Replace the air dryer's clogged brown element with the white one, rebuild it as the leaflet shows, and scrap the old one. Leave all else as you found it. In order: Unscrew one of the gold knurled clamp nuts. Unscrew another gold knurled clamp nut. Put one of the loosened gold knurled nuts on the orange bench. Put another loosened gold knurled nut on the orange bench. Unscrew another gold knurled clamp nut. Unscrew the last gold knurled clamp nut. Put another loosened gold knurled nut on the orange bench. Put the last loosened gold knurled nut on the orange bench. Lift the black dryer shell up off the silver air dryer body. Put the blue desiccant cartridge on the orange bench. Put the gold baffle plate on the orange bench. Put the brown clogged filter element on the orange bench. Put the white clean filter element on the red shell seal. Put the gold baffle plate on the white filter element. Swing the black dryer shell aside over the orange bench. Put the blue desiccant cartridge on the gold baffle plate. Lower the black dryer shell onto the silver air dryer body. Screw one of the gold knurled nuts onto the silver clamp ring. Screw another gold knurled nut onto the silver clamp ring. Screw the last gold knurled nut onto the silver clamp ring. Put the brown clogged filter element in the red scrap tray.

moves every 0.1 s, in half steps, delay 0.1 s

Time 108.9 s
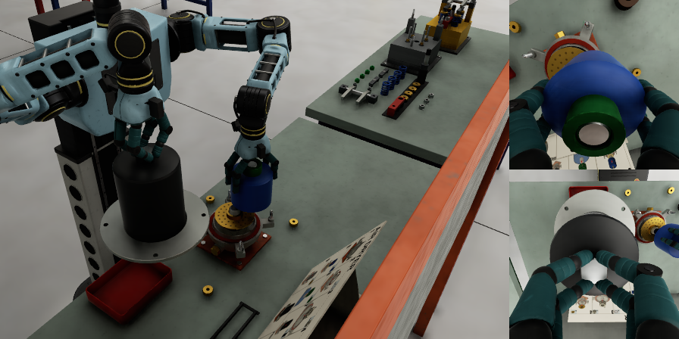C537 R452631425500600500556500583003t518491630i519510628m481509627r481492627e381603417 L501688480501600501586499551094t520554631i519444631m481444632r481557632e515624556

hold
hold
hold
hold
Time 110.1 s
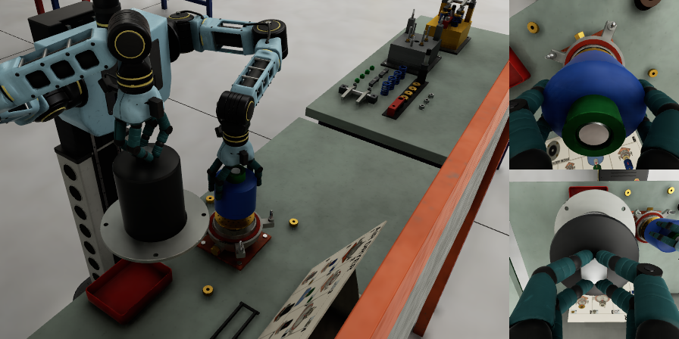C537 R452631425500600500556500583003t518491630i519510628m481509627r481492627e381603417 L493690476500600501586500551094t520554631i519444631m481444632r481557632e513625550

L499516506i501578475m501577477r501422477
L497520506i501578475m501577477r501422477
L499516506i501578476m501577477r501422478
Li501578475m501577477r501422477
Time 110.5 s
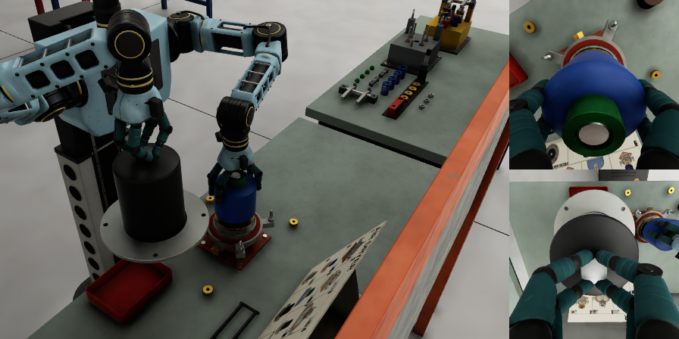C537 R452631425500600500556500583003t518491630i519510628m481509627r481492627e381603417 L493694476500600501586500551094t520554631i519444631m481444632r481557632e513627550

Lt499448493i501578475m501577477r501422478
Li501578475m501577477r501422477
Li501578475m501577477r501422477
Li501578475m501577477r501422478
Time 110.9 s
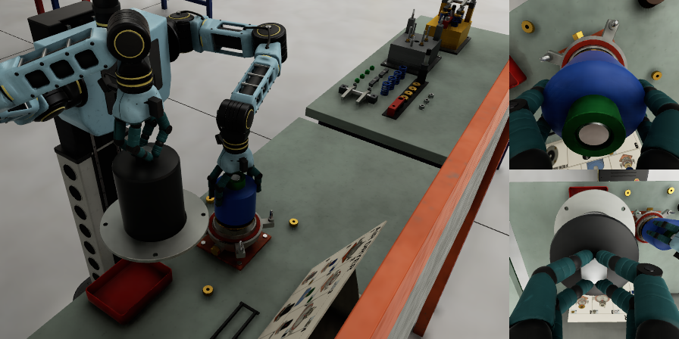C537 R452631425500600500556500583003t518491630i519510628m481509627r481492627e381603417 L493695476500600501586500551094t520554631i519444631m481444632r481557632e513627550

L498504504t499460498i501563489m501562490r501438491
L498502504t499486501i501522502m501522502r501478502
L498498504t500501500i500499500m500499500r500501500
L498496504t500503500i500497500m500497500r500503500
L498488504t500504501i500496501m500496501r500504501
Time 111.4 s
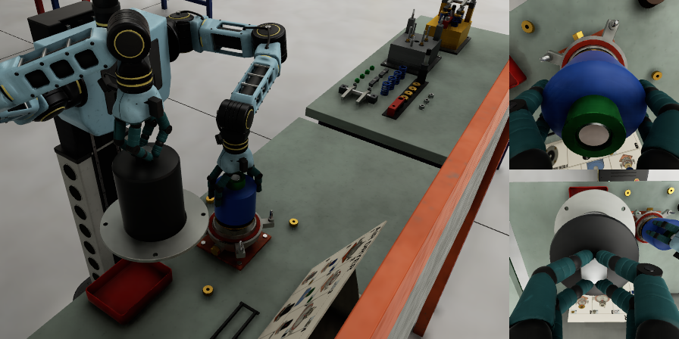C537 R452631426500600500556500583003t518491630i519510628m481509627r481492627e381603417 L493695476500600501586500551099t520556631i519441630m481441631r481560631e513627550

L498462504t500511500i500492500m500494500r500506500
R501488510 L502432506498502500500t499511500i500493500m500494500r500505500
R515490531 L515406513498508500500t499507500
R535490557 L534398521500518500500t499500500i500499500m500499500r500501500
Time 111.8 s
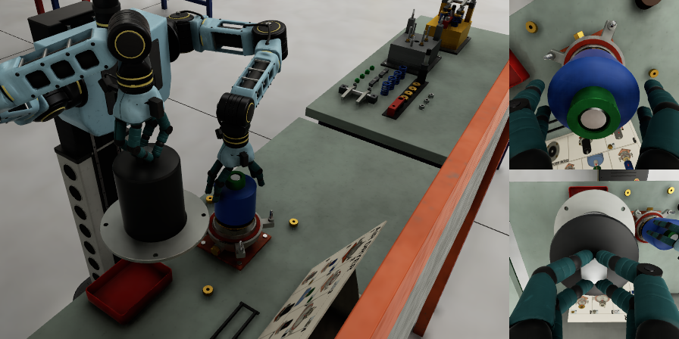C537 R452631426500600500556500583003t518491630i519510628m481509627r481492627e381603417 L493689476500600500586500551112t519568631i519433631m481434631r481566631e513625550

R555490582 L563414533500528500500
R570490597 L588438543500538500500t500498500
R577488604e581464529 L600464550500542500500
R579488606e585464537 L605486552500546500500
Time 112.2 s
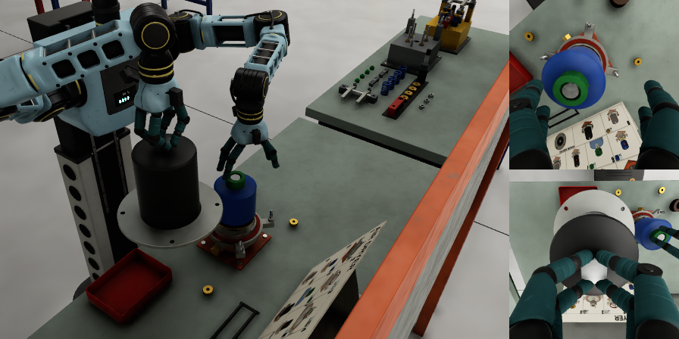C537 R461631437500600499556501583003t518491630i519510628m481509628r481492627e389600419 L503676480500600500593500537112t519566631i519433631m481434631r481567631e514620556

R579488604e588466543 L606506549502546498500
R577490604e590470549 L608524545500548498500
R577490606e593474556 L606540545500546498500
R577490608e592478563 L604554548500546498500
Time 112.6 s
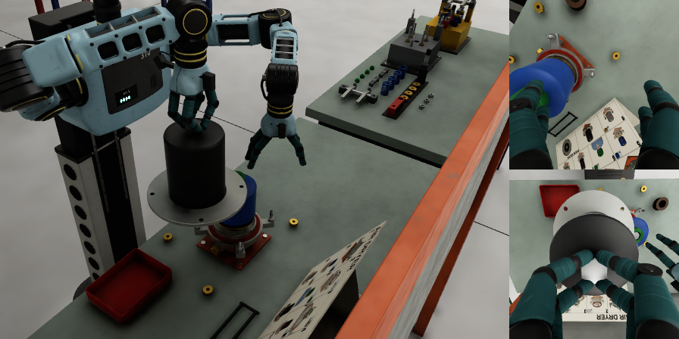C537 R474631453499600499556501583003t518491630i519510628m481509628r481492627e403594425 L520677487500600500599500512112t519566631i519433631m481434631r481567631e517622564

R577490608e592484569 L604564548500544498500
R577492604500498498500e588490571 L602566548500544498500
R566504589e576498564 L594564544500540498500
R550520570e558506547 L578556540500534498500
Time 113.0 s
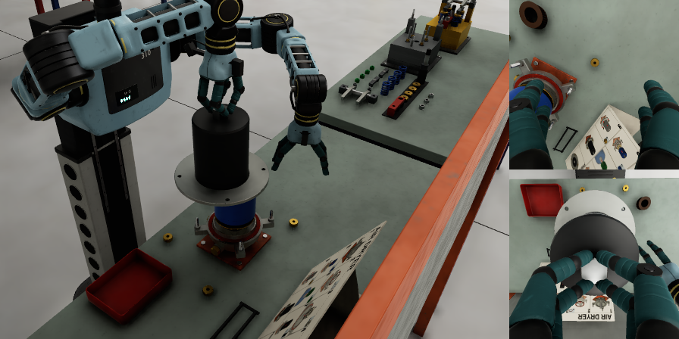C537 R487631469499600499556501583003t518491630i519510628m481509628r481492627e417591436 L537687494499600500599501488112t519566631i519433631m481434631r481567631e518627569

R528534544e536512525 L550538528500524496500
R510542521e518516504 L525518514
R499544506e507516493
R492546499e503516488
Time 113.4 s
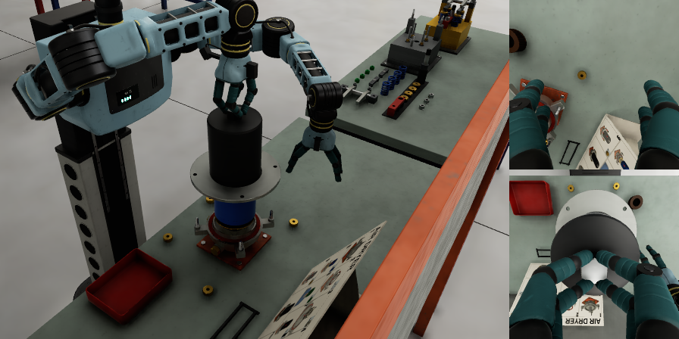C537 R492638477500600499555501583003t518491630i519510628m481509628r481492627e425593441 L546693499500600500597500475112t519566631i519433631m481434631r481567631e518630571

R494548499e503516488
R496550500e505518488
R498560502e507524487
R496572502e509528485
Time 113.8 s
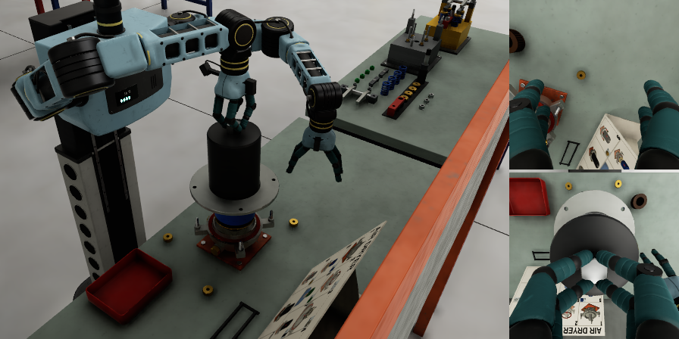C537 R492647476500600499555501583003t518491630i519510628m481509628r481492627e425595439 L546693498501600500597499474112t519566631i519433631m481434631r481567631e518630571

R496578500e511530487
R494576502e511528489
R494562502e509522493
R494544502e508518495
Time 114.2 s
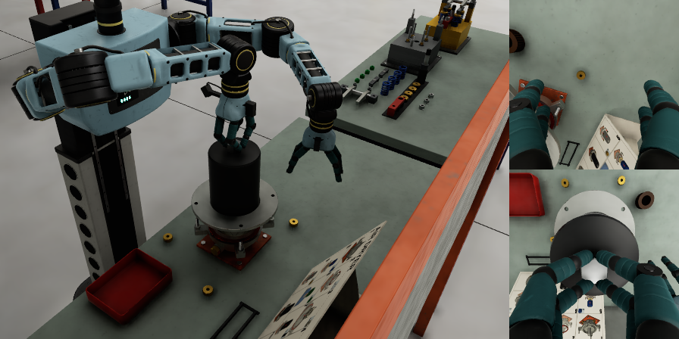C537 R492661476500600499555501583003t518491630i519510628m481509628r481492627e427600437 L546693498501600500597499474112t519566631i519433631m481434631r481567631e518630571

R494522502e506512498 L496498502
Re502506498
hold
hold
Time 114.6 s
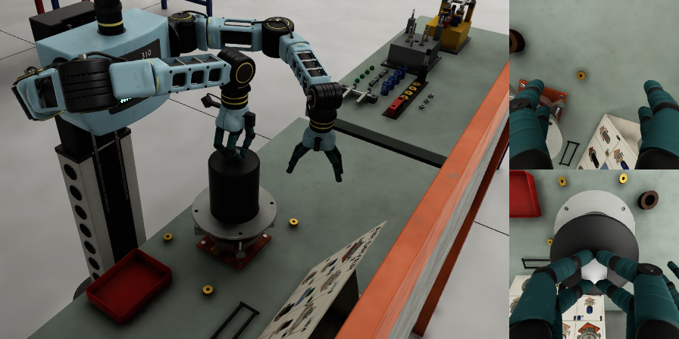C537 R492667477500600499555501583003t518491630i519510628m481509628r481492627e427602436 L546693499501600500597499474112t519566631i519433631m481434631r481567631e518630571

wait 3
L494496500
L494496499
hold
hold
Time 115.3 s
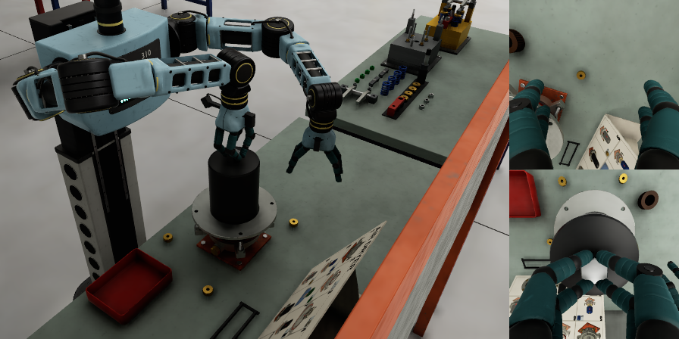C537 R492667477500600499555501583003t518491630i519510628m481509628r481492627e427602436 L546693498501600500597499474112t519566631i519433631m481434631r481567631e518630571

hold
hold
R496496502
R498500502
R498506502
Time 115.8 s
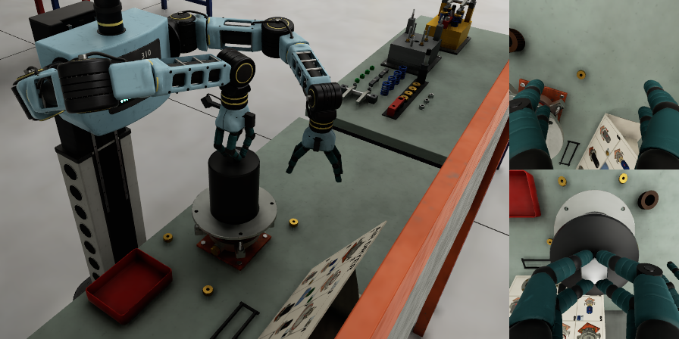C537 R492667477500600499555501583003t518491630i519510628m481509628r481492627e427602436 L546693498501600500597499474112t519566631i519433631m481434631r481567631e518630570

R496508502
R496508500
R494508500
R496508500
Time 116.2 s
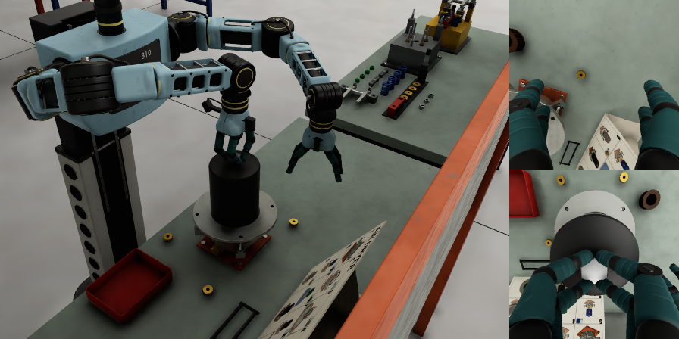C537 R492670477500600499555501583003t518491630i519510628m481509628r481492627e428603436 L546693498501600500597499474112t519566631i519433631m481434631r481567631e518630570

R496512502
R496516502
R496518502 L496498502
R496520502
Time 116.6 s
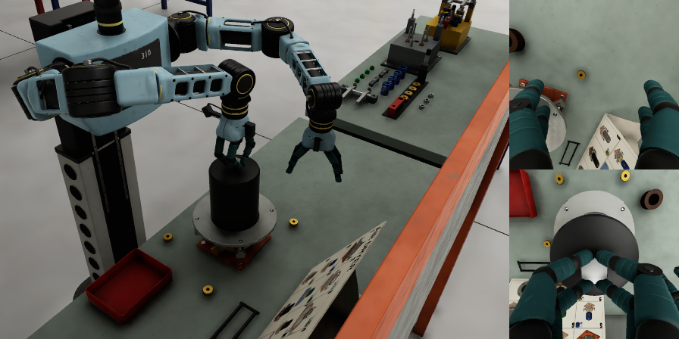C537 R492674477500600499555501583003t518491630i519510628m481509628r481492627e429605436 L546693498501600500597499474112t519566631i519433631m481434631r481567631e518630570

R496520500
R496512500
hold
hold
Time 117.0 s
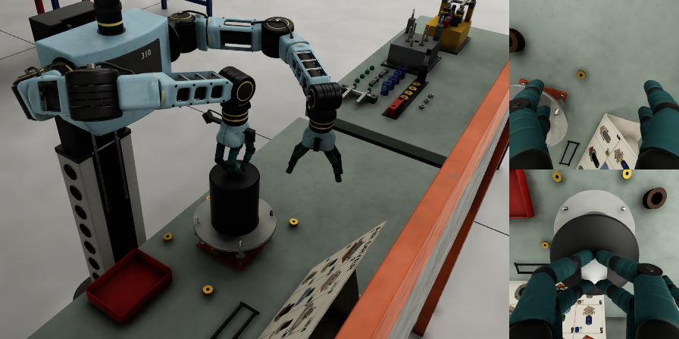C537 R492677477500600499556500583002t518491630i519510628m481509628r481492627e429606435 L546693498501600500597499474112t519566631i519433631m481434631r481567631e518630570

hold
R496504502500500500500t498513494i500487494m500483491r500516491 Lt500494500i500507500m500506500r500493500
R496502502t499504498i500496498m500494497r500506497 L496496500t500488500i500513500m500512500r500487500
R494498502t500499500i500501500m500501500r500499500 L496492502t500488500i500513500
R492490503t500497500i500503500m500503500r500497500 L496496502t500489500i500512500m500510500r500489500
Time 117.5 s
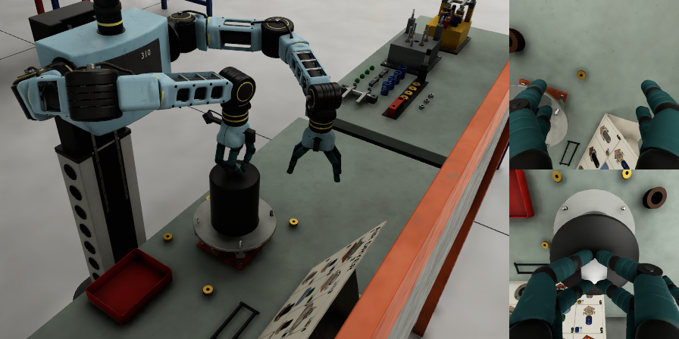C537 R493677476500600500556500583003t519491630i519510628m481509628r481491627e430606435 L546693498501600500597499474105t519561631i519439631m481439632r481561631e518630570

R486464505500496500500t499495500i500505500m500505500r500495500 L492520503498510500500t500489500i500512500m500510499r500489500
R476438504500488500500t499479500i500520502m500520502r500480502 L484552501498520502500t500489500i500512500m500510500r500489500
R452438502500470498500t499476500i500523502m500524502r500476502 L476584502496532502500t500489500i500512500m500511500r500489500
R430462498500450498500t500484500i500515502m500517502r500483502 L472604500496540502500t500489500i500512500m500511500r500489500
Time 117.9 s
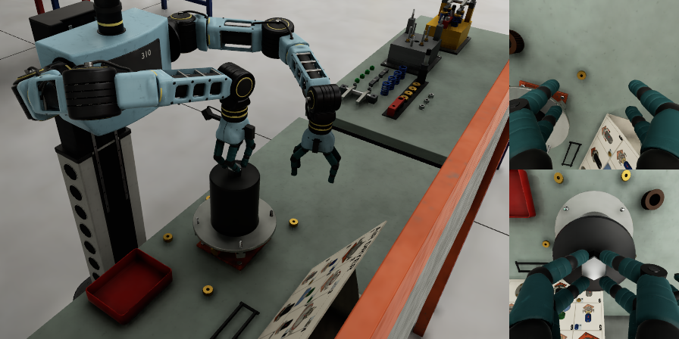C537 R492673477500600500554500584017t518483630i519517629m481516629r481484628e428605435 L545696498500600499596500471076t519546631i519453631m481452631r481548631e518631571

R413492493498436498500t500495500i500506501m500506501r500493501 L472616498494546502500t500489500i500512500m500511500r500489500
R403518490498430498500t500502501i500500501r500500501 L471618494494546502500t500496500i500505500m500511500r500489500
R401546492498428500500 L472610496494542500500t500495500i500505500m500505500r500495500
R403572496500430500500e452528456 L474594500496536500500i500503500m500505500r500495500
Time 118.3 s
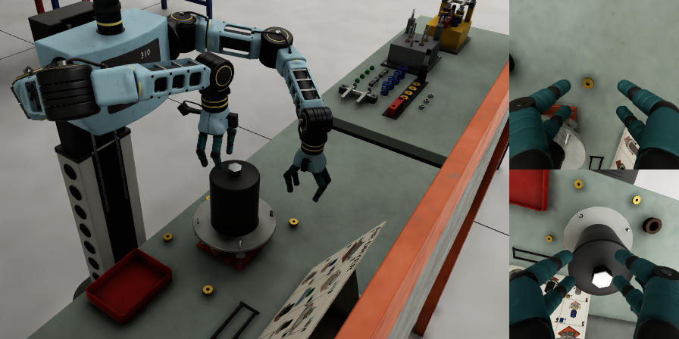C537 R480669476503600499527500596047t518468631i519532631m481532631r481468630e420603429 L541713498498600497586500450052t519534631i519466631m481464631r481536631e518639570

R411598495500434500500 L482562501496524500500t500495499i500507499m500506499r500494499
R417616497500440500500 Lt500485497i500522495m500522495r500478495
R423624496500444500500 Lt500499500i500501500m500501500r500499500
R426628498500448500500 Li500496501
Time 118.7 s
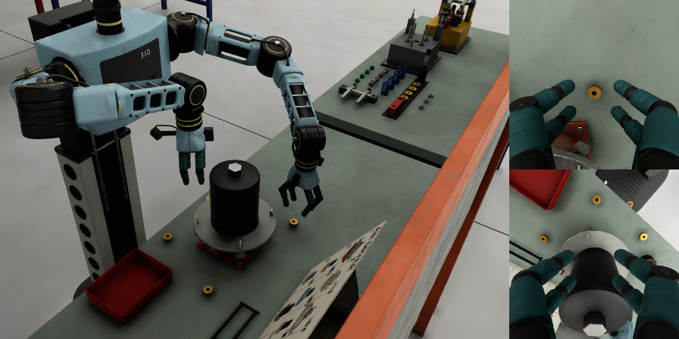C537 R466683475504600500491500600046t518469631i519531631m481531631r481469631e413608422 L538725498497600496577500437039t519528631i519473630m481472631r481527631e517645569

R426626498500448500500 L498500502
R427626496502450498500e489556483
R427626496502450498500 Lm500498500
R427624496502450498500e485570483 Lt500501500
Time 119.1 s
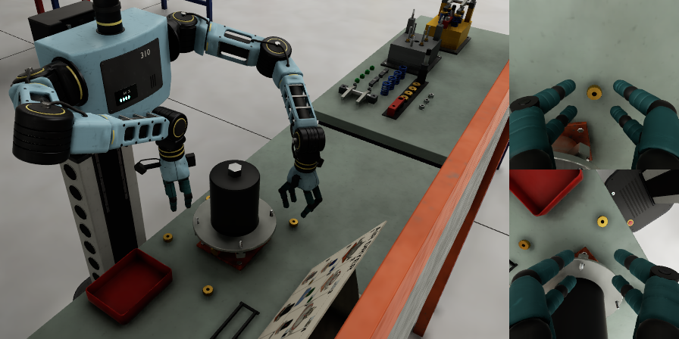C537 R455703474504600501463500593045t518469631i519531631m481531631r481469631e411618418 L538726498497600495577500436044t519530631i519470631m481470631r481530631e517645569

R433614496502454498500e476582482 Lr500501500
R443596495500460498500e466588483 L498498500e500498496
R462564497500474498500e471566488 Le500498496
R478534498
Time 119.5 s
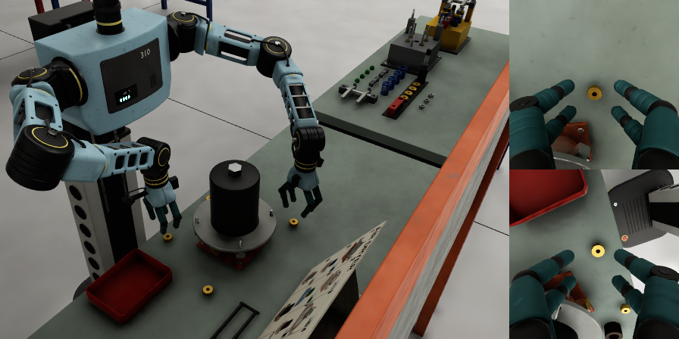C537 R445722473504600503441500581045t518469631i519531631m481531631r481469631e407629415 L538726498497600495577500436045t519531631i519469631m481469631r481531631e517645569

hold
R496502500
hold
hold
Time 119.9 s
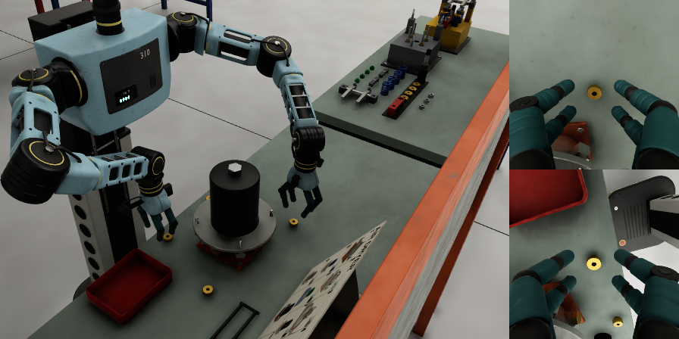C537 R443726473505600503436500577045t518469631i519531631m481531631r481469631e405634414 L538726498497600495577500436045t519531631i519469631m481469631r481531631e517645569

hold
hold
R500500500 L500500502
R500500498
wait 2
R498500500
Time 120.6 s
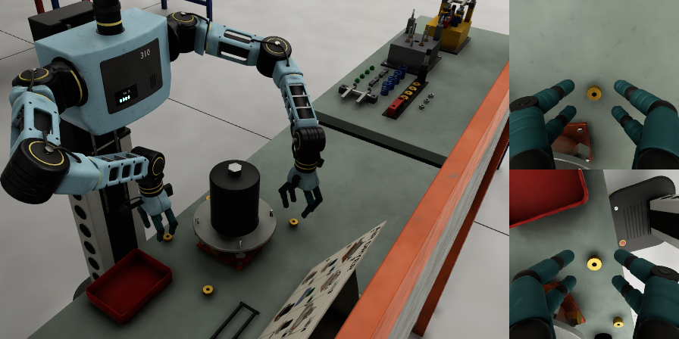C537 R443726473505600503436500577045t518469631i519531631m481531631r481469631e405634414 L538726498497600495577500436045t519531631i519469631m481469631r481531631e517645569

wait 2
R500524504e504526504 L498522500
R502546506e507548507 L498544500
R505556508e509552507 L498554500
R504552506500500500500 L498550500
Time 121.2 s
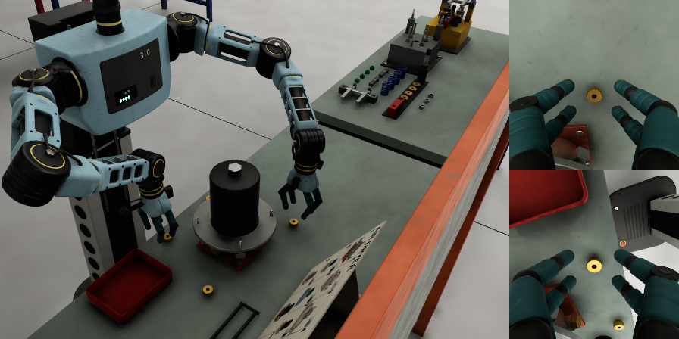C537 R443729473504600503436500577045t518469631i519531631m481531631r481469631e405637415 L538729498497600496577500436045t519531631i519469631m481469631r481531631e516646568

R502542504 L498542502
R498534504 L498532502
L498520502
R496512502 L498510502
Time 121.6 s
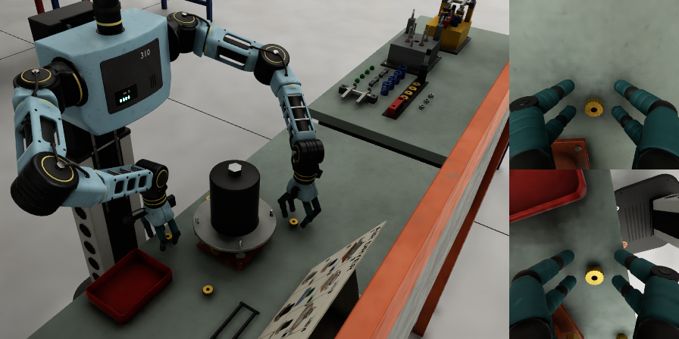C537 R444737474504600503436500577045t518469631i519531631m481531631r481469631e407643416 L538736498496600496577500436045t519531631i519469631m481469631r481531631e515650566

hold
hold
hold
hold
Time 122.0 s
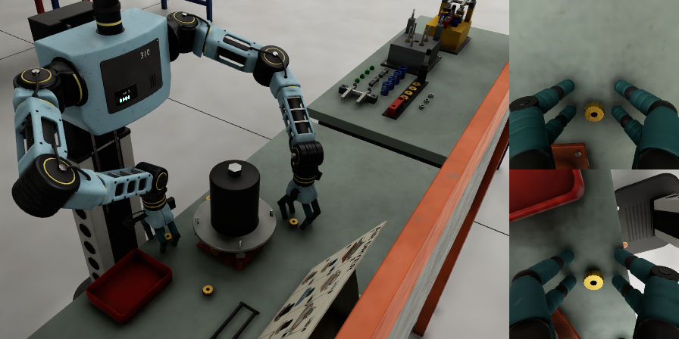C537 R443739474504600503436500577045t518469631i519531631m481531631r481469631e407644416 L538738498497600496577500436045t519531631i519469631m481469631r481531631e515651565

Rm500484501r500516501
Rm500480498r500520498
Rm500480497r500521497
Rm500479494r500521494
Rm500478492r500523491
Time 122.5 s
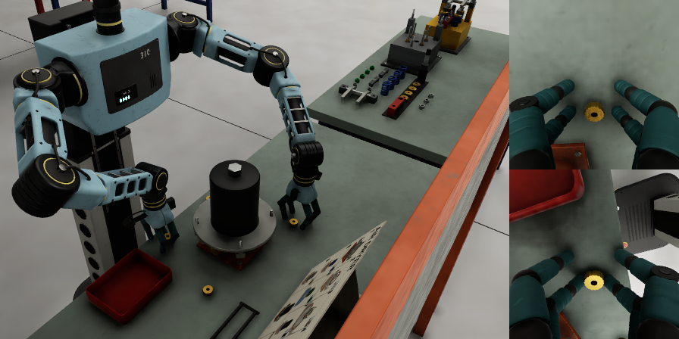C537 R443739474504600503436500577045t518469631i519531631m481518631r481481631e407644416 L538738498497600496577500436045t519531631i519469631m481469631r481531631e515651566

Rm500477491r500523490
hold
hold
hold
Lm500517500r500483500
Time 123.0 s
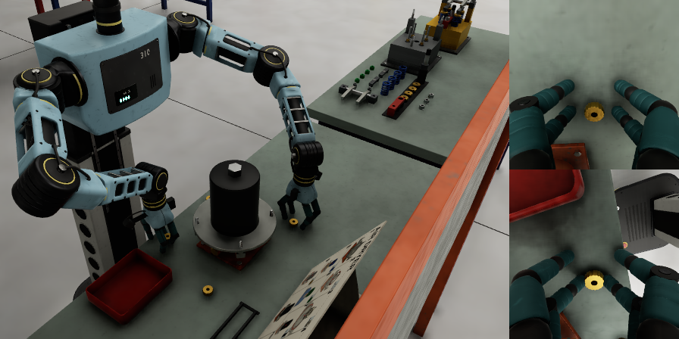C537 R443739474504600503436500577045t518469631i519531631m481518631r481482631e407644416 L538738498497600496577500436045t519531631i519469631m481469631r481531631e515651566

Lm500521497r500479497
Lm500521497r500479497
Lm500521494r500479494
L498498500m500522492r500477491
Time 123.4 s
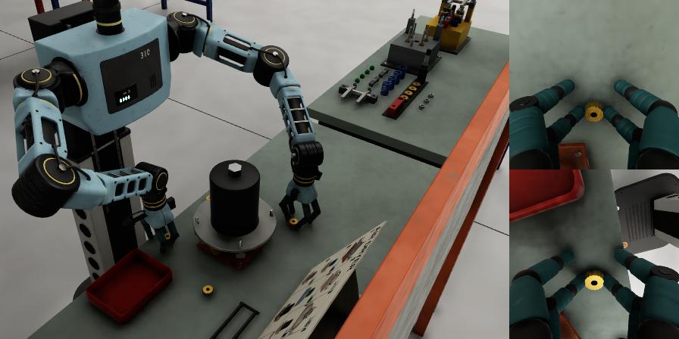C537 R443739474504600503436500577045t518469631i519531631m481518631r481482631e407644416 L538738498497600496577500436045t519531631i519469631m481482631r481518631e515651566

Lm500522491r500477490
hold
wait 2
R508470499500506500500 L492472497500504500500
R520442498500514500500 L485444489500510500500
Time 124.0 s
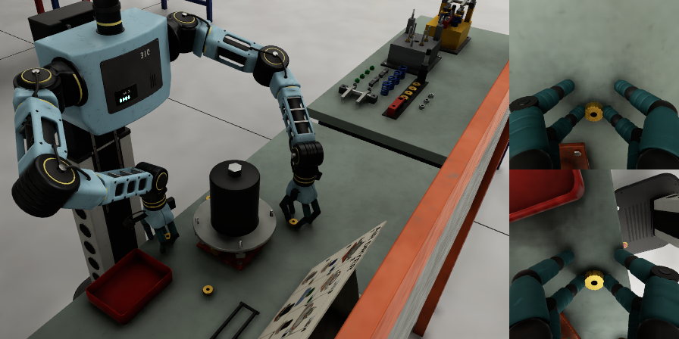C537 R443739474504600503436500577045t518469631i519531631m481518631r481482631e407644416 L538737498497600496577500436045t519531631i519469631m481482632r481517631e515651565

R536412497500526500500e501454494 L472412476500520500500
R546398498500534500500 L463396467500528500500
R556390497500540500500 L456386459500534500500
R560390495500544500500 L454384456502536500500
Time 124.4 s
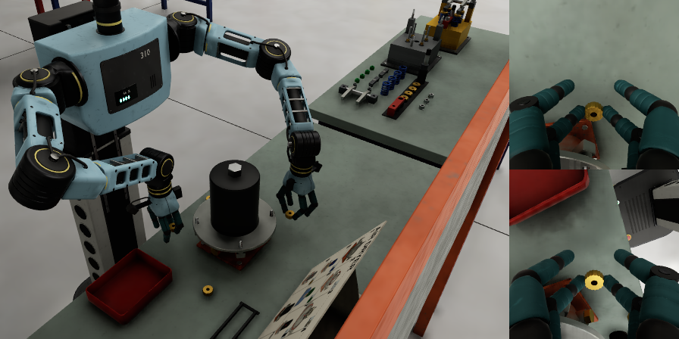C537 R449725473505600503447500585045t518469631i519531631m481518631r481482631e406639415 L534725494497600496570499428045t519531631i519469631m481482632r481517631e516646566

R564398493500546500500 L450392452502540500500
R561414491500546500500 L448408452502540500500
R555448491500542500500 L450446456500538500500
R546480492500534500500 L459480465500532502500
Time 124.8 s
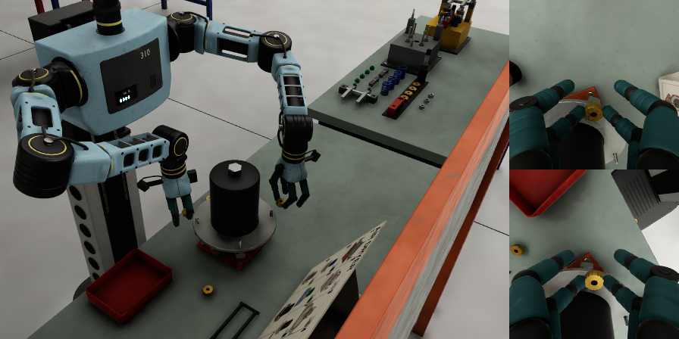C537 R459710472505600501470500595045t518469631i519531631m481518631r481482631e408632416 L527709486496600497553499415045t519531631i519469631m481482632r481517631e517638563

R530500496500522500500 L472500476
L485504489500512500500
hold
hold
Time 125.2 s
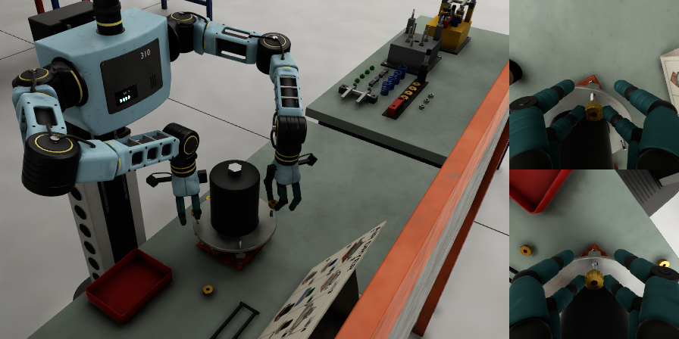C537 R464709471505600501482500598045t518469631i519531631m481518631r481482631e411632417 L523708482496600498543500410045t519531631i519469631m481482632r481517631e516638559

hold
hold
R498504502 L498504500
R498508502 L496510500
R498510502 L496512500
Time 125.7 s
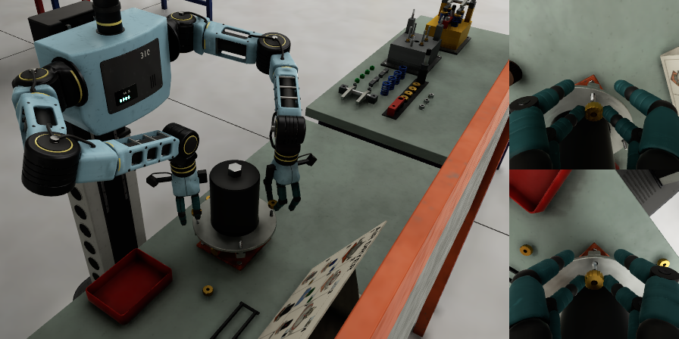C537 R464710471505600501482500598045t518469631i519531631m481518631r481482631e411632417 L522708482496600498543499410045t519531631i519469631m481482632r481517631e516638559

R498510502e504500500 L496512502
R498510502e504498502 L496510502
R500510502 L496510502
R500510502 L498512502
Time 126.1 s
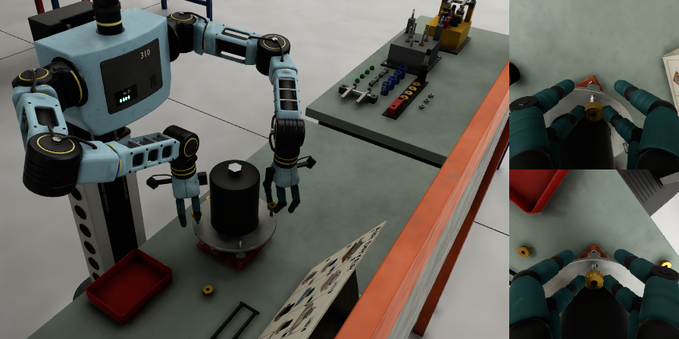C537 R464711471505600501482500598045t518469631i519531631m481518631r481482631e412632417 L522710482496600498543500410045t519531631i519469631m481482632r481517631e516639558

R500510502 L498512502
hold
hold
hold
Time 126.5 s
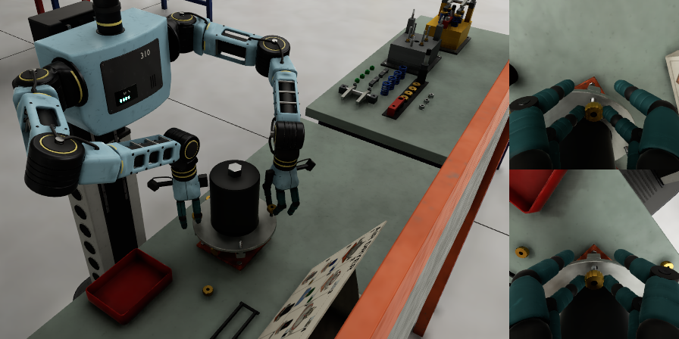C537 R464713471505600501482500598045t518469631i519531631m481518631r481482631e413632417 L522712482496600498543500410045t519531631i519469631m481482632r481517631e515640558

hold
R498504502 L498504502
R498508502 L498510502
R498514502 L496514502
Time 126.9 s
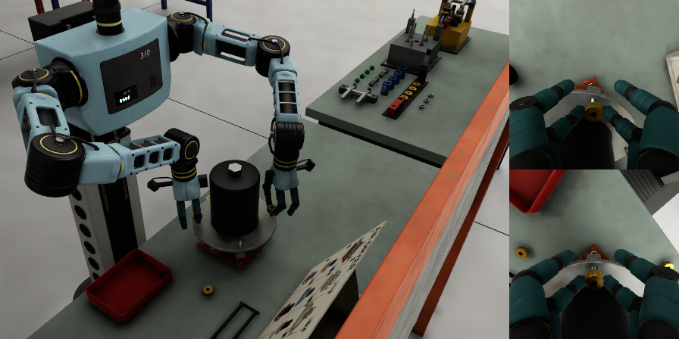C537 R464713471505600501482500598045t518469631i519531631m481518631r481482631e413633417 L522712482496600498543500410045t519531631i519469631m481482632r481517631e515640558

R498516502 L496516502
R498514502
hold
hold
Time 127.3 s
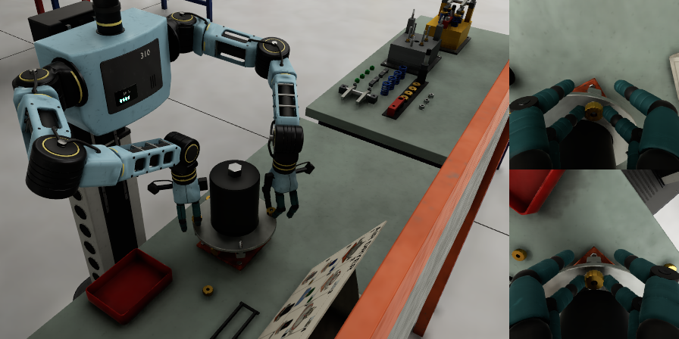C537 R464716471505600501482500598045t518469631i519531631m481518631r481482631e413634418 L522715483496600498543500410045t519531631i519469631m481482632r481517631e515641558

hold
L498502502
L500502502
hold
hold
L500502502
L500504502
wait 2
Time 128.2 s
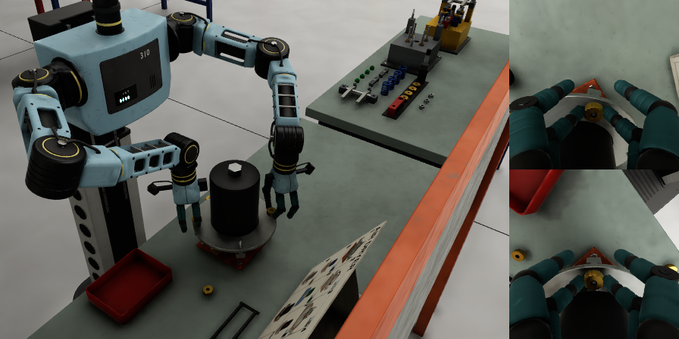C537 R464716471505600501482500598045t518469631i519531631m481517631r481482631e413634418 L522715483496600497543500410045t519531631i519469631m481482631r481517631e515641558

R500498502t500506500i500495500m500499500r500501500 L500502502t500495500i500505500m500501500r500499500
R498496504 L502500500
R495496516t500506500i500495500 L505498490t500495500i500505500
R488498527t500504500i500495500 L511498483t500499500i500501500m500503499
R466498523m500506499r500497499 L531498491t500497500i500504500m500497499r500506500
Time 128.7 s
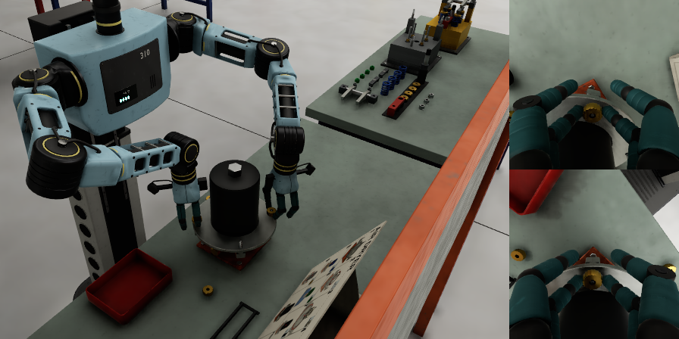C537 R464716472505600501482500598035t518475631i519527631m481517632r481478633e413634418 L522715482496600498543500409036t519526631i519474631m481478632r481518632e515641557

R447498508r500501498 L547498510t500497500m500500498r500506500
R452500476m500506500r500506497 L533498539498498500500
R480500451i500499500m500502500r500508497 L503496556m500504498e516490553
R519502458r500503499 L463498541e513488539
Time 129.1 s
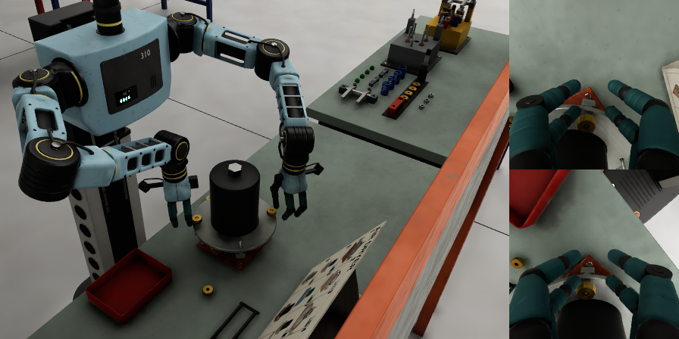C537 R458716472506600501482500598030t518477631i519524631m481523631r481475631e410634416 L528715484495600497543500410030t519523631i519477631m481476631r481523632e515642557

R550502480r500501500 L441500511m500501500
R568500498 L433502486
R567500510 L439500469
R545498530e552502526 L460500453r500493499
